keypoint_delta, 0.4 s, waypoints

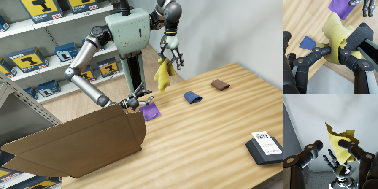R -23 601 523, 93 0 36, -36 0 93, 28, tips 0 -24 145, 23 100 131, 0 22 146, -23 99 132. L 93 423 600, -8 99 -11, -83 0 56, 0, tips 0 12 143, 23 -77 145, 0 -5 143, -23 -77 145. Base. Camera 805, -9 74 66, 99 12 0

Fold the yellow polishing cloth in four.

R500500500501500496498500504t500498500i500502498m500503501r500504497 L500501499t500493497i500500500m500508497r500500500 B500500500
